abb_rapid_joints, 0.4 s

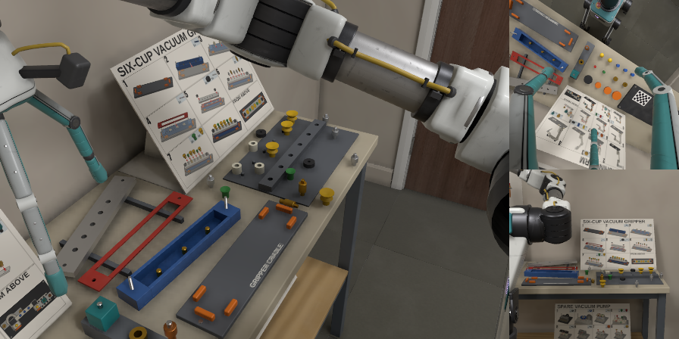R joints 113 -3 -66 79 102 -115 -2, 536 161 318, 0 0 -100, 0 100 0, 175, tips 0 -96 200, 83 48 200, -83 48 200. Torso joints 255. Base. Camera 149 383 659, 39 -71 -59, -88 -47 -2
MoveAbsJ [112.5,-2.8,-65.8,79.2,102.0,-115.2,-2.1], vmax, fine, tool0;
g_MoveTo 174.9;
Set_thumb [0.0,-96.2,199.6];
Set_index [83.2,47.9,199.6];
Set_middle [-83.2,47.9,199.6];
Set_torso [255.0];
Set_base [0.0,0.0,0.0];

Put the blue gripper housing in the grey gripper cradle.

MoveAbsJ [113.1,0.8,-69.0,82.6,104.3,-112.2,2.6], vmax, fine, tool0;
g_MoveTo 168.0;
Set_thumb [0.0,-88.2,199.6];
Set_index [76.2,43.9,199.6];
Set_middle [-76.2,43.9,199.6];
